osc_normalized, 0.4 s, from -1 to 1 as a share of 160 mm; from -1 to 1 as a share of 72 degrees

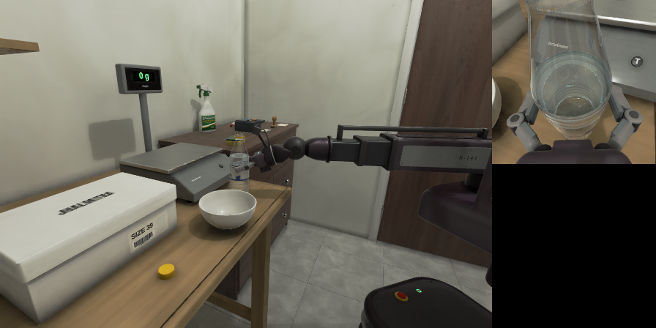R 367 720 100, 37 86 -35, 92 -40 0, 70. Camera -379 932 358, 90 -29 -31, -31 -95 1

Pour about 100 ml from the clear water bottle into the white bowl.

[0.001, 0.009, 0.005, 0.000, 0.000, 0.000, 0.15]
